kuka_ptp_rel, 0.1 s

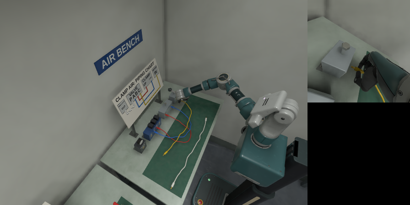R joints 94 46 -122 79 -116 81 -45, 604 -383 30, 12 0 -99, -3 -100 0, 0, tips 18 35 105, 19 56 108, 6 45 62, -10 43 56, -22 41 51. Torso joints 680. Base. Camera 225 516 1081, 41 -54 -74, -84 -54 -7

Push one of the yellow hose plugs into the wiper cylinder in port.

GRIP(0.0)
